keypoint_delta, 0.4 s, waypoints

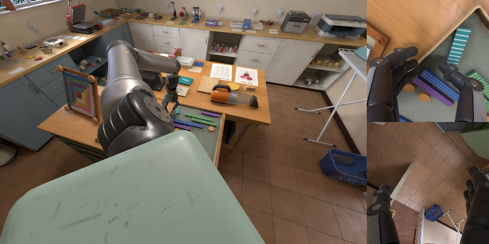R 462 285 -247, 0 100 0, -44 0 90, 126, tips 0 -75 145, 23 74 147, 0 74 147, -23 74 147. L -93 661 638, -13 99 -5, 93 13 33, 34, tips 0 27 145, 23 -25 147, 0 -25 147, -23 -25 147. Base. Head 64 52. Camera 728, 0 79 62, 100 0 0

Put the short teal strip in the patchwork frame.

R500500500501500501501500501 L522537508462500487458478486t500500500i500500500m500500500r500500500 B500500500 E500500
